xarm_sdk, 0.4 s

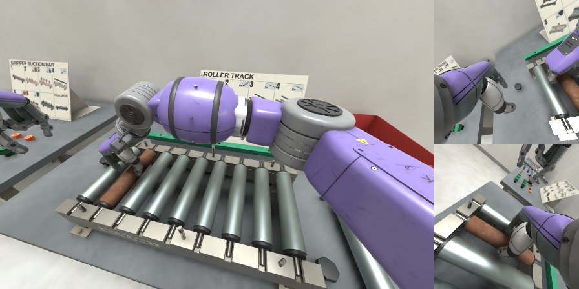R 470 245 896, 0 0 -100, 22 98 0, 26, tips 16 18 124, 15 75 126, 6 44 74, -10 40 66. L 458 405 1012, 0 0 -100, -100 0 0, 26, tips 15 -18 124, 15 -76 125, 7 -43 74, -10 -40 66. Base. Head 0 39. Camera 202 0 1204, 78 0 -63, 0 -100 0
right.set_servo_cartesian([470.2, 245.3, 895.8, -179.9, 0.3, 167.2])
right.set_gripper_position(234)
right.move_thumb(15.5, 18.0, 124.5)
right.move_index(15.3, 75.2, 125.7)
right.move_middle(5.8, 43.8, 74.1)
right.move_ring(-9.8, 40.3, 65.7)
left.set_servo_cartesian([458.3, 404.7, 1011.8, 179.9, 0.0, -90.1])
left.set_gripper_position(231)
left.move_thumb(14.9, -18.4, 124.4)
left.move_index(15.1, -75.7, 125.0)
left.move_middle(6.5, -43.3, 74.1)
left.move_ring(-10.2, -40.3, 66.1)
base.move(0.0, 0.0, 0.0)
head.move(0.0, 38.9)

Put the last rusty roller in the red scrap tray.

right.set_servo_cartesian([469.8, 245.4, 887.6, -179.9, 0.3, 167.3])
right.set_gripper_position(233)
right.move_thumb(15.4, 18.2, 124.5)
right.move_index(15.9, 75.5, 125.7)
right.move_middle(5.7, 43.9, 74.3)
right.move_ring(-9.8, 40.2, 65.8)
left.set_servo_cartesian([458.5, 404.5, 1011.5, 179.9, 0.0, -90.1])
left.set_gripper_position(234)
left.move_thumb(14.9, -18.5, 124.4)
left.move_middle(6.5, -43.3, 74.2)
left.move_ring(-10.2, -40.3, 65.6)
base.move(-0.1, 0.2, 0.0)
